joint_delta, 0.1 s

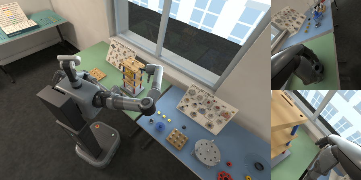R joints 69 108 -65 106 -83 53 -161, 539 -360 304, 0 0 -100, 100 0 0, 96, tips 17 -13 122, 29 106 123, 6 107 125, -18 107 121. L joints 51 17 -87 108 30 -54 35, 331 -210 17, 0 0 -100, -27 96 0, 36, tips 17 -19 124, 26 -72 125, 6 -72 124, -13 -40 67. Torso joints 592. Base. Camera -325 -618 1207, 57 27 -78, 46 -89 3

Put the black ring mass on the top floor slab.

L500500500500500500500483t500494499i500505499m500504500r500500500 B500500500
